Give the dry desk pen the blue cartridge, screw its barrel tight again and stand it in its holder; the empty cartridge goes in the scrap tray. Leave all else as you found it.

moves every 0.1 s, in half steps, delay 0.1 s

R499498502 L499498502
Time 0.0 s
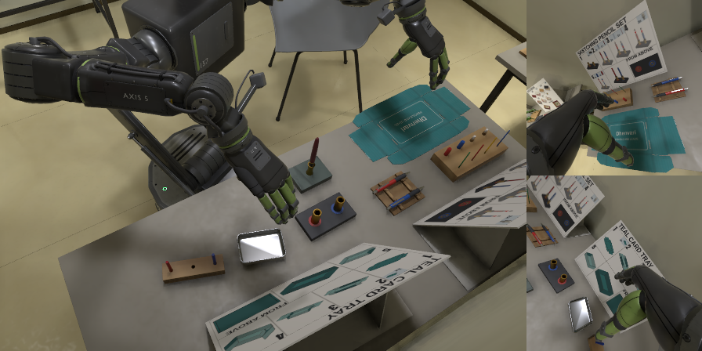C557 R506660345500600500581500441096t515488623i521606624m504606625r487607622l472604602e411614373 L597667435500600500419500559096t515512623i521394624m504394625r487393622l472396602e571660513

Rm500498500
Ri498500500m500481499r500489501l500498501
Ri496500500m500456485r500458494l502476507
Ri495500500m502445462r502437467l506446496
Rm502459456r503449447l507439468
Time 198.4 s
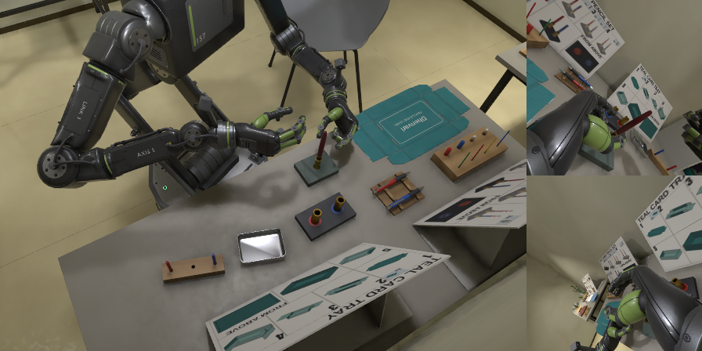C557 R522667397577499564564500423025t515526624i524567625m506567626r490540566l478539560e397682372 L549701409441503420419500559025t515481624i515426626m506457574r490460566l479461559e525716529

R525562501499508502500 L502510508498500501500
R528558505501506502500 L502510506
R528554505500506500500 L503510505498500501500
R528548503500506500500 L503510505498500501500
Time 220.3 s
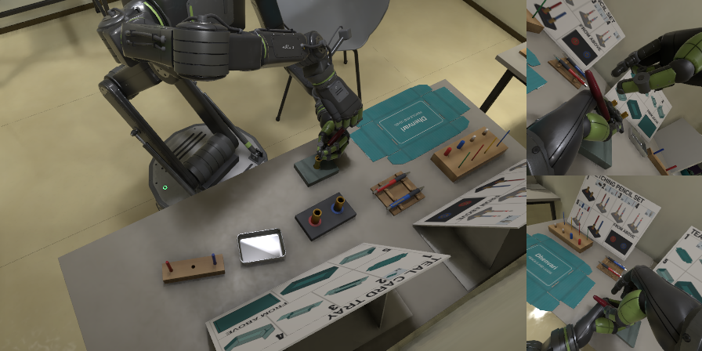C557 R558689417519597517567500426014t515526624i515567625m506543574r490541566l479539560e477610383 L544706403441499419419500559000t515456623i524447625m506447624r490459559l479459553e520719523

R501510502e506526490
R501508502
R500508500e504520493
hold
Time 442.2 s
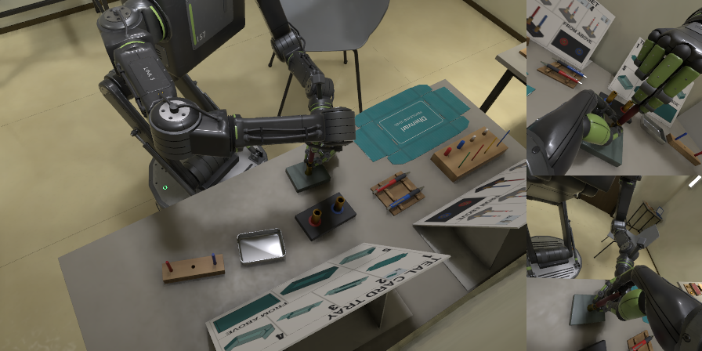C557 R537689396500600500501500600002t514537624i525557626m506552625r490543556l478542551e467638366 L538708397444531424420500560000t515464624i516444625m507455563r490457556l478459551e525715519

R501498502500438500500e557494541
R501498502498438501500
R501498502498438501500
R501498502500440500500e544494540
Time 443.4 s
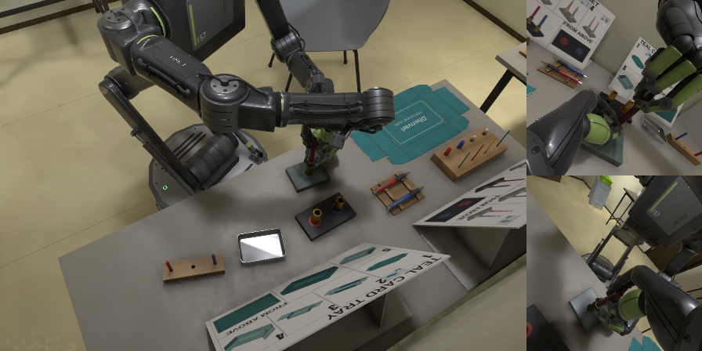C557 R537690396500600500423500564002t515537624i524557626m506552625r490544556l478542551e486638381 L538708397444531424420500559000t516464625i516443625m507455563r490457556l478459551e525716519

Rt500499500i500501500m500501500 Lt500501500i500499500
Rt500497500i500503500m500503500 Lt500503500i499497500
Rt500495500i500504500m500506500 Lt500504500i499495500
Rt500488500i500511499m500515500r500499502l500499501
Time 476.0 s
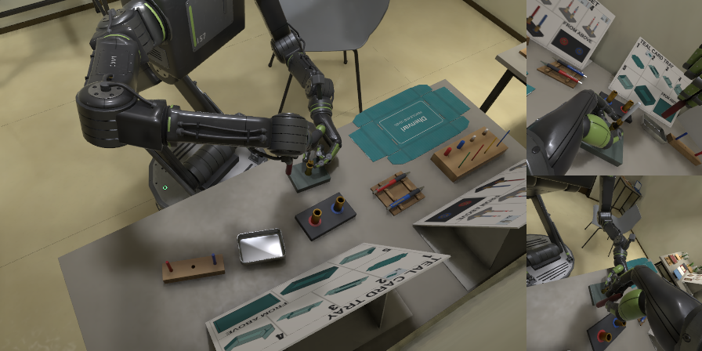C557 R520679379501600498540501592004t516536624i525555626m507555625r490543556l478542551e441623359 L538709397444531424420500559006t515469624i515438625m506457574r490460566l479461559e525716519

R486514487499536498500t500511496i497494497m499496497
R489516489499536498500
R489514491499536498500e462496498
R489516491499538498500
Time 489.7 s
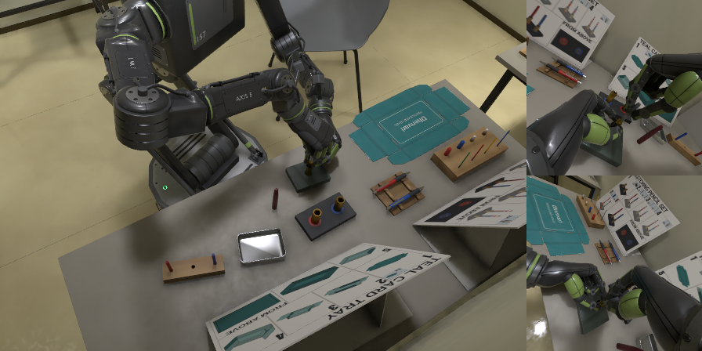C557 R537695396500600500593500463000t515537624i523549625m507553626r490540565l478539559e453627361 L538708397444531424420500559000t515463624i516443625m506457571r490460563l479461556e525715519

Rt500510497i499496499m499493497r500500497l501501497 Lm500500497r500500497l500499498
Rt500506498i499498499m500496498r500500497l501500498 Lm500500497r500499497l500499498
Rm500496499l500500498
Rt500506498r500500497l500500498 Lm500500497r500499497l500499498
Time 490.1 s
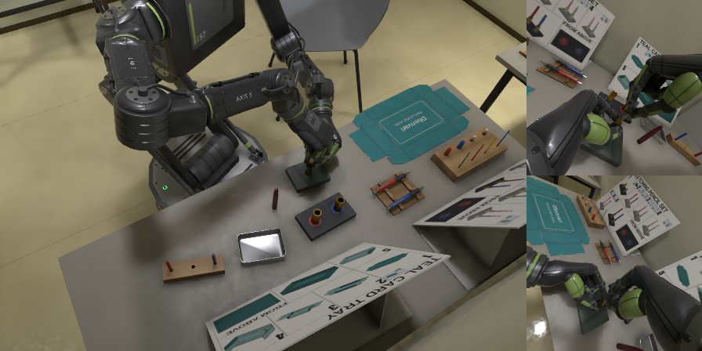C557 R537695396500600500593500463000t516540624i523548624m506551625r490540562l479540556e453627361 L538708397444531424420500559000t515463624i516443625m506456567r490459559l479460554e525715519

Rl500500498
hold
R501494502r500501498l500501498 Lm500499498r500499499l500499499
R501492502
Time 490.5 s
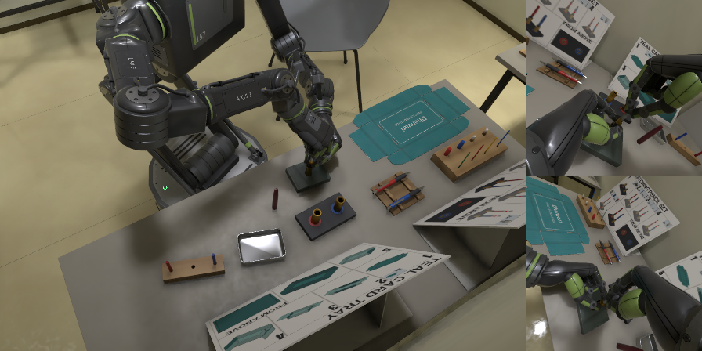C557 R537695396500600500593500463000t516540624i523548624m506552625r490540559l479540553e453627361 L538708397444531424420500559000t515463624i516443625m507456564r490459557l479459552e525715519

R498490501
R499490502r499501499l500501499
R501488502t500507497i499497499m500495497
R501486502t500509497r500501499
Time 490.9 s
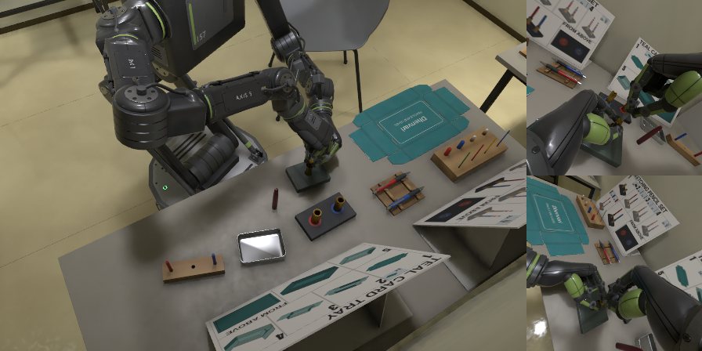C557 R537695396500600500593500463000t516540624i523548624m506552625r490541557l479541552e453626361 L538708397444531424420500559000t516463624i517443625m507455563r490458556l478458551e525715519

R499486502t500510497i499496499m500494497r500501499
R499486502
R499486502r500501499
Rt500510496i498495498m499493497
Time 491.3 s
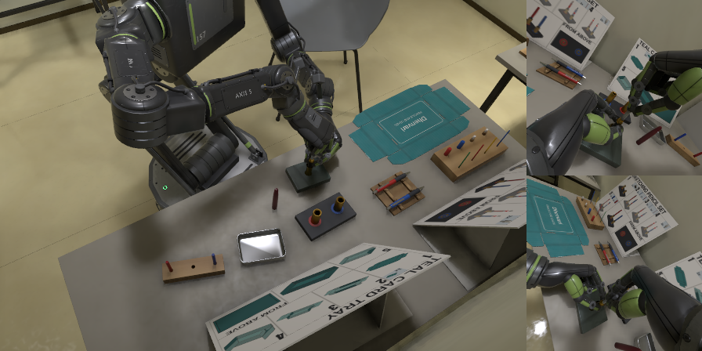C557 R537693396500600500593500463000t516541624i523548625m507552625r490542556l478542551e453625361 L538707397444531423420501559000t517463624i517443625m507455563r490458556l478458551e525715519

R499488502
R498492501
hold
Lt499490497i501509497r499499499
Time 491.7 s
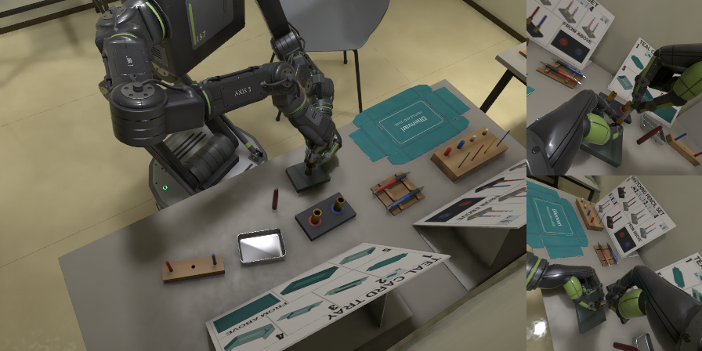C557 R537691396501600499593499463000t516541624i523548625m506551625r490543556l478542551e452625361 L538708397444531424420500559000t516463624i517443625m507455563r490458556l478458551e525715519

R499496502 Lt500492497i501507498
R498492501
R498488501
R498486501
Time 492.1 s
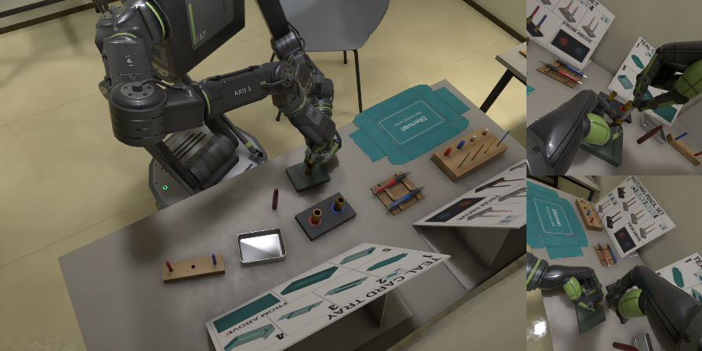C557 R536691396500600500593499463000t516542623i523548625m506551625r490543556l478542551e452624361 L538708397444531424420500559000t515463624i516442625m507455563r489457556l478458551e525715519

R498484501
R500484500
R501482502
R501482504t500508498i499496499
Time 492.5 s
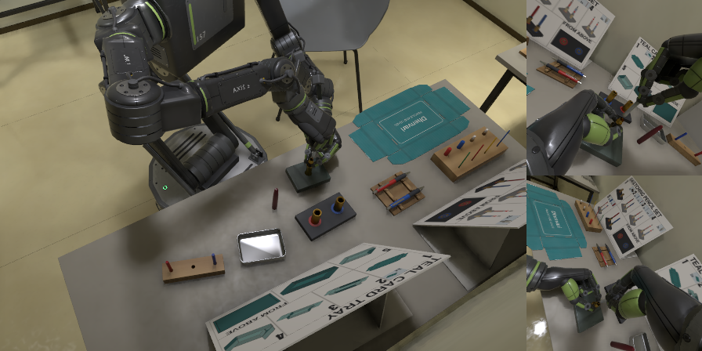C557 R536688395500600500593499463000t516542623i523548625m506550625r490543556l478542551e451623361 L538708397444531424420500559000t515463624i517442625m507455563r489457556l478458551e525715519

R501484502t500506498i500497499m500497498
R501488502
R500490500i499496499m500496499
Rm500496499
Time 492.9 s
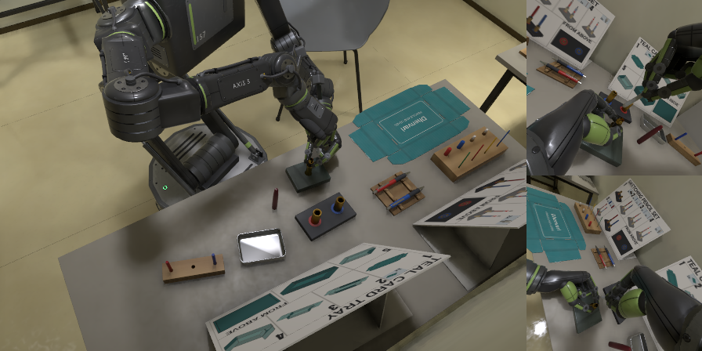C557 R537685396500600500593499463000t516542624i523547624m506549624r490543556l478542551e451622362 L538708397444531424420500559000t515463624i517442625m507455563r489457556l478458551e525715519

hold
hold
R495498495500502500500 Lt500496499i500504499
R490498486e484496496 Lt500499500i500501500
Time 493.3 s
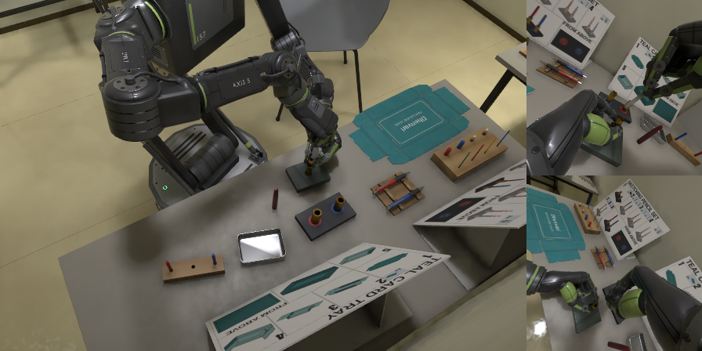C557 R537684395500600500593499463000t516542623i523547625m506549625r490543556l478542551e451622362 L538708397444531424420500559000t515463624i517442625m507455563r489457556l478458551e525715519

R485496477501502498500 Lt500502500i500498500
R482496472 Lt500503500i500497500
R477496463501504496500
R471498454501506496500
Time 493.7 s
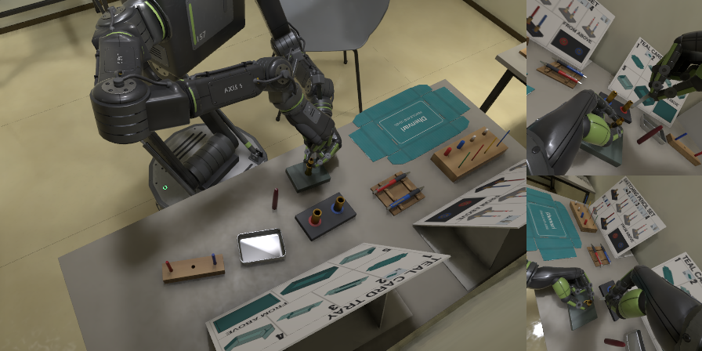C557 R534684391501600500592499462000t516542623i523547625m506549625r490543556l478542551e446622360 L538708397444531424420500559003t515466624i516440625m507455563r489457556l478458551e525715519

R465498447501506496500 Lt500501500m500502503r500501502l500500502
R463498442501506496500e435512491 Lt500501500i499499500m500501507r500502506l501502505
R464500437501506496500 Lt500502500m500500505r500501504l500502503
R465504433500506494500 Lm500500503r500501503l501502505
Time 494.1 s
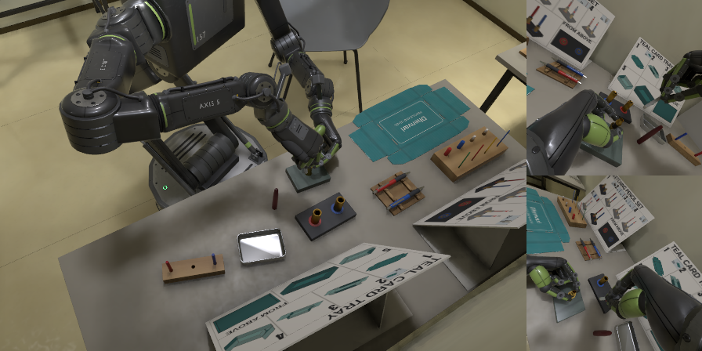C557 R527684379505600501591496458000t516542623i523547625m506549625r490543556l478542551e433625357 L538708397444531424420500559004t515467624i516439626m507457566r490458558l478459553e525716519

R464512435500506494500 Lm500500502r501502504l500500503
R461520440501506496500e442520499
R463524440501506496500 Lm500500502l500500502
R467526439500506494500 Lm500500502r500499502l501501502
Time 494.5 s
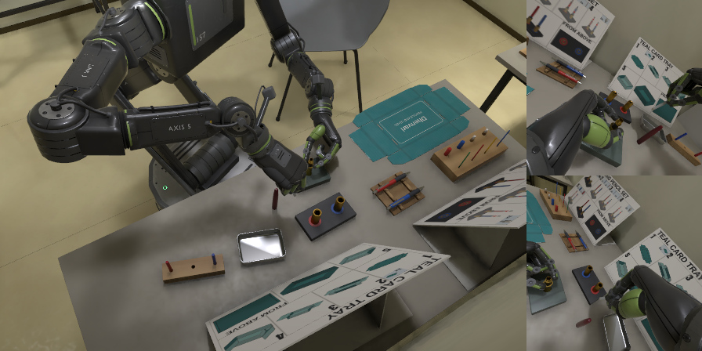C557 R519687364509600502588493454000t516542623i523547625m506549625r490543556l478542551e419630357 L538708397444531424420500559006t515469624i515438626m507457570r490461564l478460558e525715519

R468532442500508494500 Lm500500502
R467534449501508496500 Lm500500502
R470538458501506496500 Lm499500502
R474540472501504496500 Lm499500502
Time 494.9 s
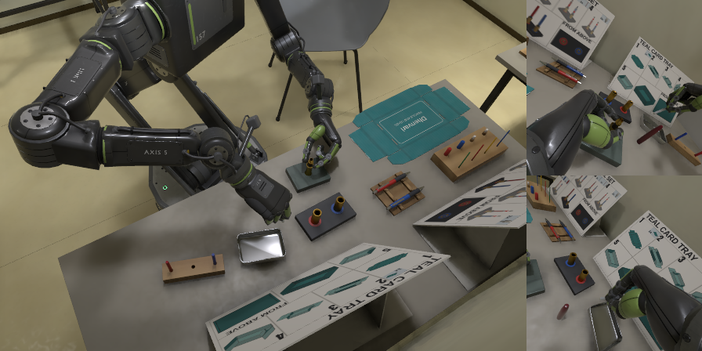C557 R512694351513599502585489449000t516542623i523547625m506549625r490543556l478542551e409636358 L537708397444531424420500559006t515469624i515438626m507457572r490460566l479461559e525715519

R482536480501504496500
R491530488501504496500 Lm500499501
R492524494
R493516498499502498500
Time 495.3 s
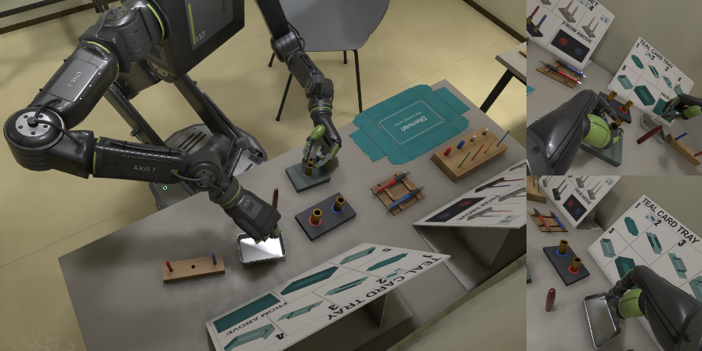C557 R508703345517599503583487446000t516542623i523547625m506549625r490543556l478542551e405639358 L537708397444531424420500559006t515469624i515438626m506457574r490460566l479461559e525715519

R496508499
hold
hold
R501496504
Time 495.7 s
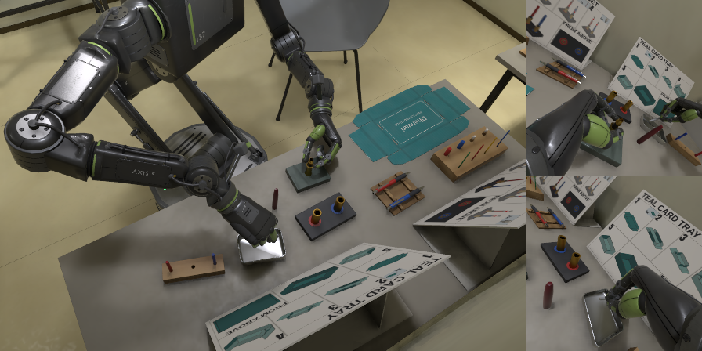C557 R507706345518598502583487445000t516542623i523547625m506549625r490543556l478542551e405640359 L538708397444531424420500559007t515469624i515438626m506456574r490460566l479461559e525715519

hold
R502500501
R504506499
R506512498
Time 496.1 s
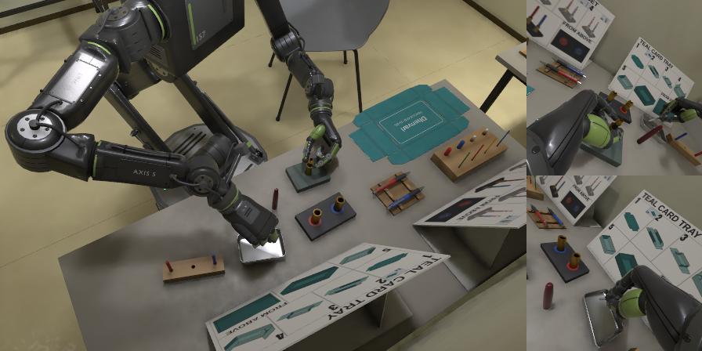C557 R507706344518598502583487445000t516542623i523547625m506549625r490543556l478542551e405640358 L538708397444531424420500559007t515469624i515438626m506456574r490460566l479461559e525715519

R506514500
R504512501
R504510501
R502508499e510496497
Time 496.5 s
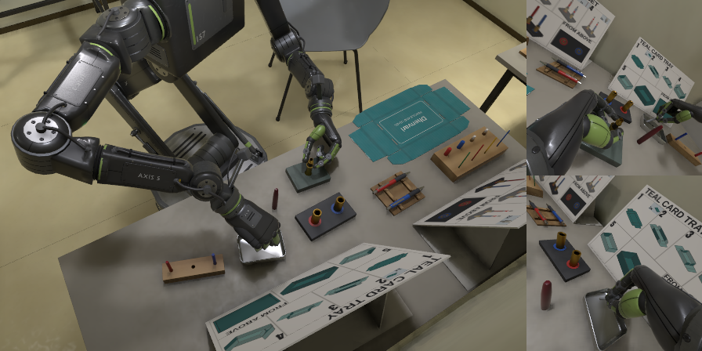C557 R509709344517598503583487445000t516542623i523547625m506549625r490543556l478542551e407641358 L538708397444531424420500559007t515469624i515438626m506456574r490460566l479461559e525715519

R502506499 Le499502498
hold
R499500502
hold
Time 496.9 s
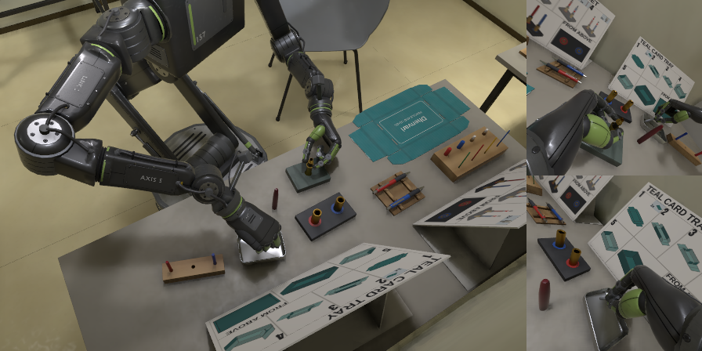C557 R509711343518598502583487445000t516542623i523547625m506549625r490543556l478542551e408642358 L538708397444531424420500559007t515469624i515438626m506456574r490460566l479461559e525715519

hold
hold
Rt499495501i502509502m500508501r500499502l500499501
Rt499474503i504529504m501527503r500498506l500499503
Rt499461502i502542502m502539502l501498507
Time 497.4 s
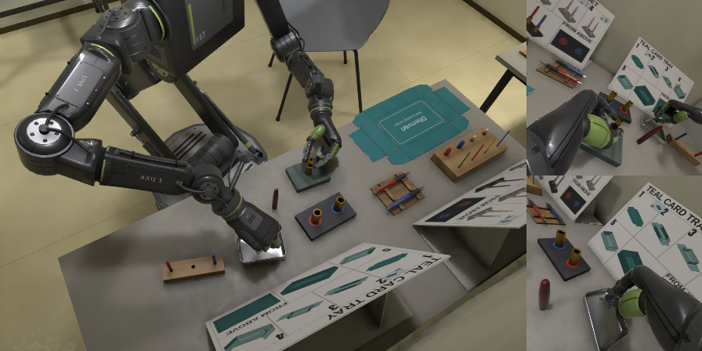C557 R509711343518598502583487445000t516540624i524551625m506553626r490542557l478541552e408642358 L538708397444531424420500559007t515469624i515438626m506456574r490460566l479461559e525715519

Rt500464500i500535499m500538498
Ri499521497m499525496r500500502
Ri497516496m498515496r500500502l500500502
Ri498507498m499504499r500500502l500500502
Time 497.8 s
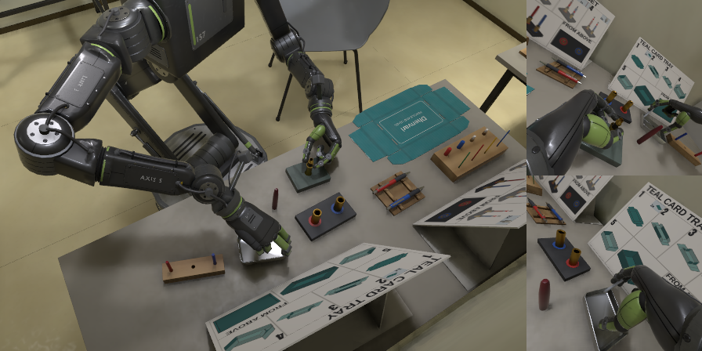C557 R509711343518598502583487445078t515501625i525592626m507596625r490541562l479539558e408642358 L538708397444531424420500559007t515469624i515438626m506456574r490460566l479461559e525715519

Ri499501500m500498501r500500502
Ri500496501m500495501r500500502
Rr500500502
Rm500498500
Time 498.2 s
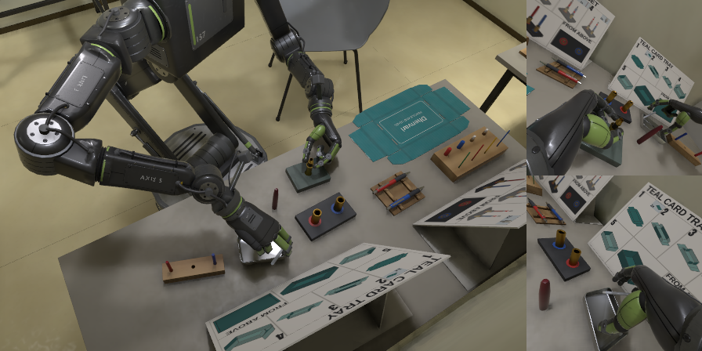C557 R509711343518598502583487445081t515499625i523595625m506595625r490541565l479539560e408642358 L538708397444531424420500559007t515469624i515438626m506456574r490460566l479461559e525715519

hold
hold
hold
hold
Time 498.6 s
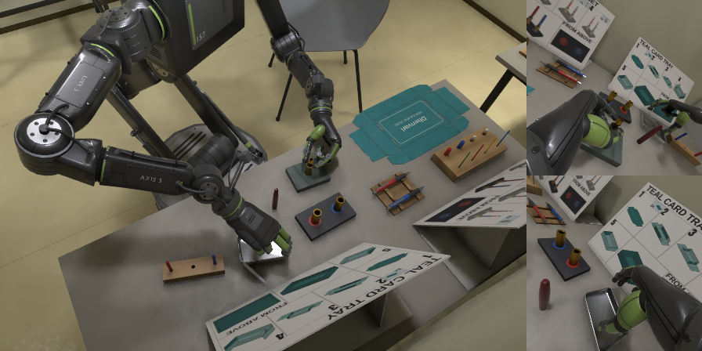C557 R509711343518598502583487445080t515499625i523594625m506594625r490541566l479539560e408642358 L538708397444531424420500559007t515469624i515438626m506456574r490460566l479461559e525715519

hold
hold
hold
hold
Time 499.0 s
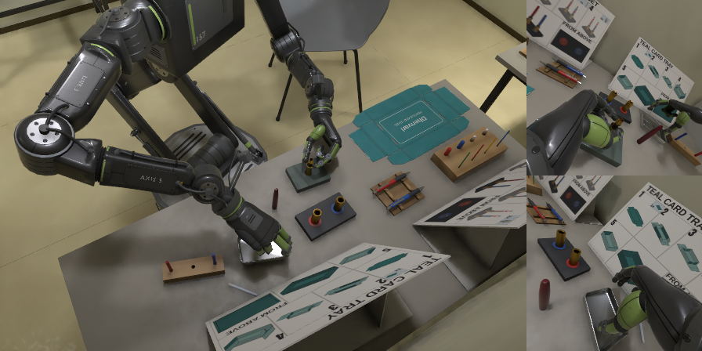C557 R509711343518598502583487445080t515499625i523594625m506594625r490541566l479539560e408642358 L538708397444531424420500559007t515469624i515438626m506456574r490460566l479461559e525715519

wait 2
Rt500498500i499502500m500491499
Rt500494500i496506500m499473490
Rt500491499i493509499m499455468
Rt500491498i493508498m500461454
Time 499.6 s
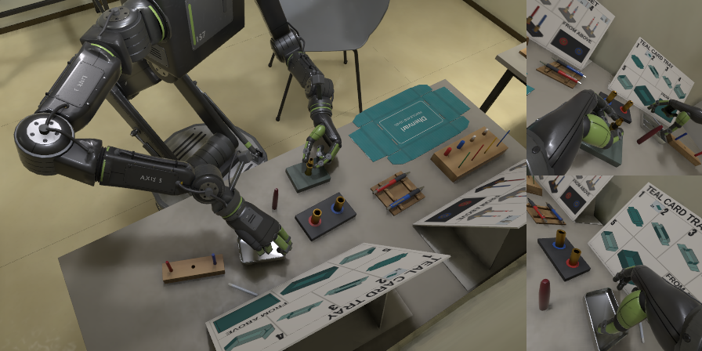C557 R509711343518598502583487445077t515495625i521599625m505575619r490541566l479539560e408642358 L538708397444531424420500559007t515469624i515438626m506456574r490460566l479461559e525715519

Rm501479463
hold
Rm501499494
hold
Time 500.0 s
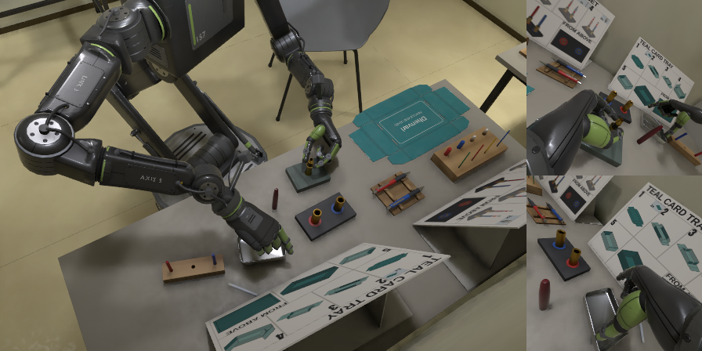C557 R509711343518598502583487445071t515488623i515605623m506544576r490541566l479539560e408642358 L538708397444531424420500559007t515469624i515438626m506456574r490460566l479461559e525715519

hold
hold
R498496501500496500500t500511502i500490502
R496492499498492499500t500516500i500481496
R495488497498488499500t500516497i500483495e492488502
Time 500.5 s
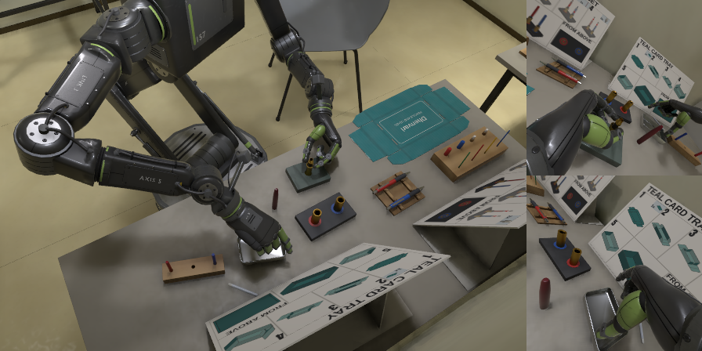C557 R509711343517598503584487447063t515493624i515599625m506544575r490541566l479539560e408642358 L538708397444531424420500559007t515469624i515438626m506456574r490460566l479461559e525715519

R497484495498482499500t500512492i500485485 Le500500500
R496480493495478497500t501513484i501488487e490488503
R492480492496474499500t501511486i501489490 Le499506498
R490474484495468497500t501511490i502490496
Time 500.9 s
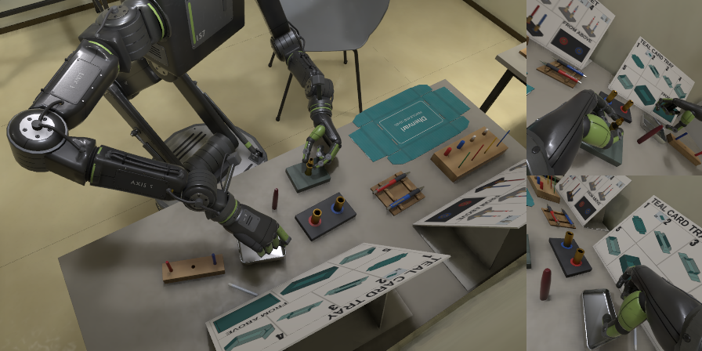C557 R508707342518598503590484460032t516513613i516577609m506544575r490541566l479539560e406640358 L538708397444531424420500559007t515469624i515438626m506456574r490460566l479461559e525714519

R485482481493466498500t501510496i502489499
R485480477493464496500t501512499i500495500
R484490478493462498500i500495500
R483492476493462498500
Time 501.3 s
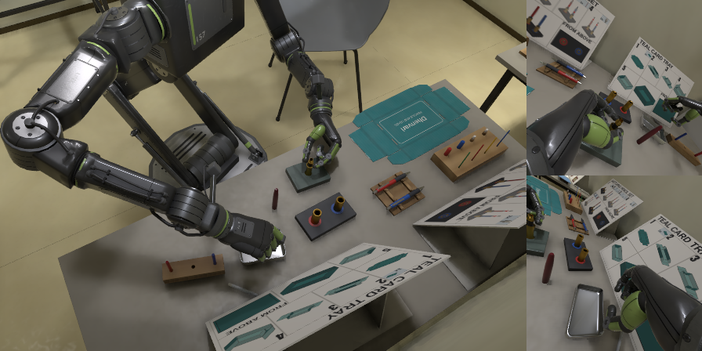C557 R505704336520598503597481485014t517526606i517567608m506544575r490541566l479539560e403640359 L537708397444531424420500559007t515469624i515438626m506456574r490460566l479461559e525715519

R481494476491462498500t499494500m500500499
R482496478491464498500t500497499i501494498m500500497r500500498l500500498
R482498478491464498500t500501500i500499500m499500500r500499500l500499500
R483498476492464500500t501503500m500500501r500500501l500499500
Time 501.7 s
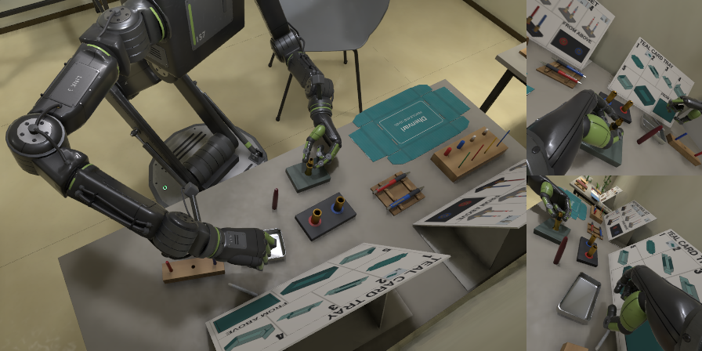C557 R501703331520598503597480514012t517525606i518562607m506544573r490541565l479539559e404643359 L538708397444531424420500559007t515469624i515438626m506456574r490460566l479461559e525715519

R483500474490462501500t501504500r500500501l500500501
R483502474490464501500t500501500i500499500
R483506476490464501500t500502500i500501500
R484510478490464501500
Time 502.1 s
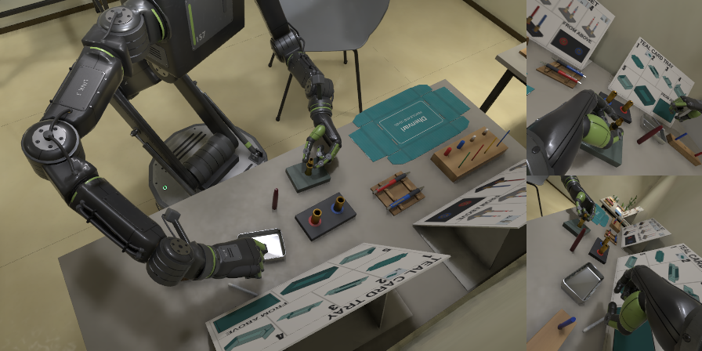C557 R497704324519598501589482541009t518529606i518563607m507544574r490540566l479539560e410645357 L538708397444531424420500559007t515469624i515438626m506456574r490460566l479461559e525715519

R486514479490464503500i500501500
R490520484488464503500e552506494
R494524491488466503500
R495524495488466503500
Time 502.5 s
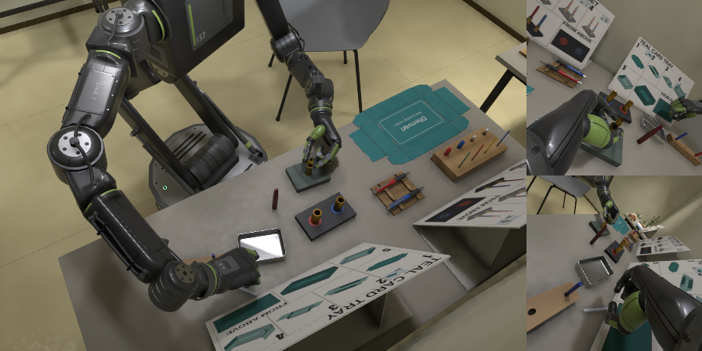C557 R494709320518598499574487565008t518531606i518564607m507544574r490540566l479539560e420648356 L538708397444532424420500559007t515469624i515438626m506456574r490460566l479461559e525716519

R495526497488466503500
R496526499488468503500
R498524501488472503500
R498518501491478505500
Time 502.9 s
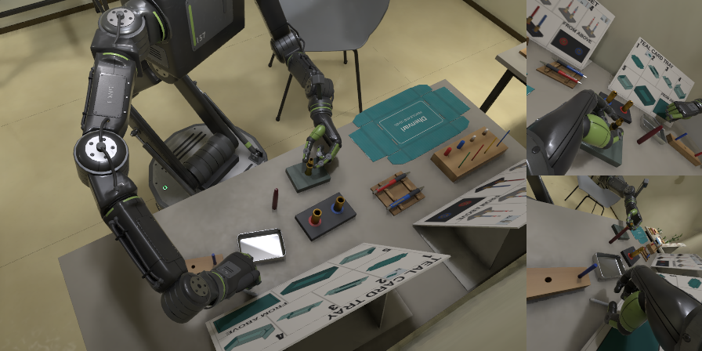C557 R493715319517598495556494583008t517531606i518564607m507544574r490540566l479539560e430650356 L538708397444531424420500559007t515469624i515438626m506456574r490460566l479461559e525716519

R499514502493482504500
R499510502494488502500
R499506502496492501500
R499502502 L499498502
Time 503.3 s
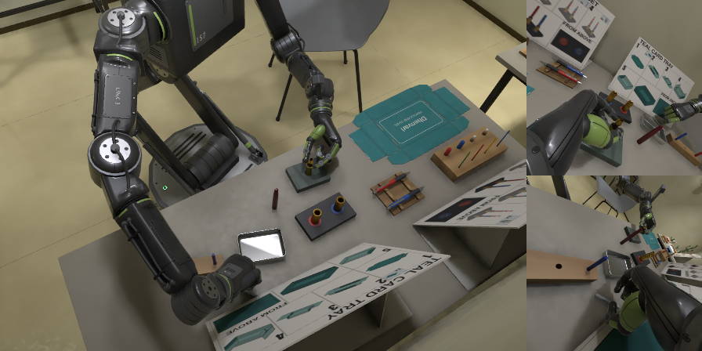C557 R493718318516598492546499589008t517531606i518564607m507544574r490540566l479539560e435652356 L538708397444531424420500559007t515469624i515438626m506456574r490460566l479461559e525716519

hold
hold
R499496502500498500500
hold
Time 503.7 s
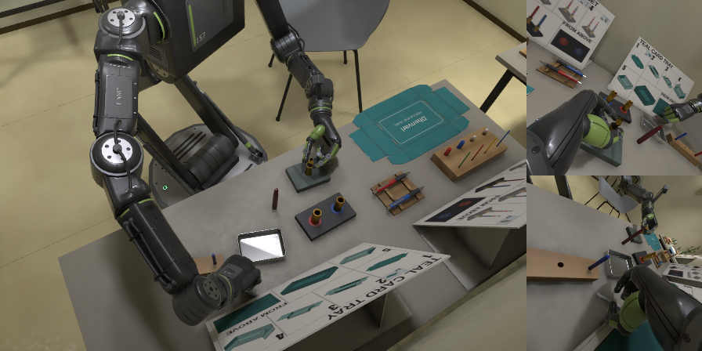C557 R493719318516598492544500590008t517531606i518564607m507544574r490540566l479539560e436653356 L537708397444531424420500559007t515469624i515438626m506456574r490460566l479461559e525716519

hold
hold
R501502502
R501508504
R499508504
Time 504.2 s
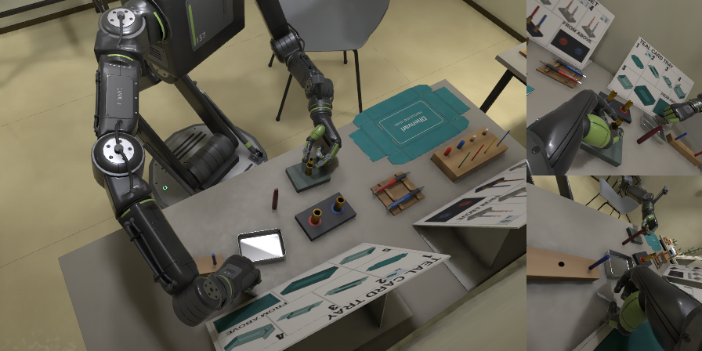C557 R493719318516598493544500590008t517531606i518564607m507544574r490540566l479539560e437653356 L537708397444531424420500559007t515469624i515438626m506456574r490460566l479461559e525716519

R499506504
R501508504
R501510502
R501510502
